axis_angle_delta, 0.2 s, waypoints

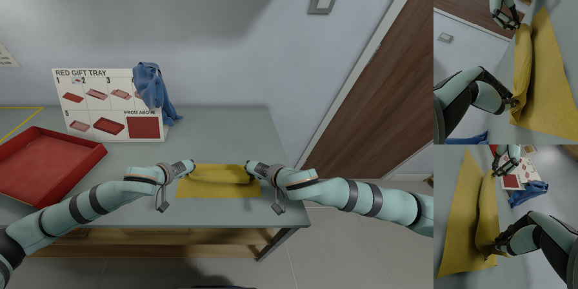R 499 -116 833, 46 -1 -89, 54 80 27, 0, tips 14 31 105, 20 39 105, 2 38 106. L 505 97 829, 46 -1 -89, -52 81 -28, 0, tips 11 -30 104, 15 -41 105, 3 -35 103. Base. Head 0 36. Camera 176 0 1316, 69 0 -73, 0 -100 0

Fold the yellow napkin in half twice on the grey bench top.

right position: -0.4 0.0 -0.1; rotation: 0.03 -1.00 0.05 0.6; thumb: 0.0 2.0 -0.8; index: -0.4 -1.1 -0.6; middle: 0.2 -0.5 -0.3
left position: -0.3 0.0 -0.1; rotation: 0.01 -1.00 -0.10 0.5; gripper: 0.0; thumb: 0.3 -1.6 -0.6; index: 0.2 1.2 -0.5; middle: 0.1 0.2 -0.1
base: 0.0 0.0 0.0
head: 0.1 0.1
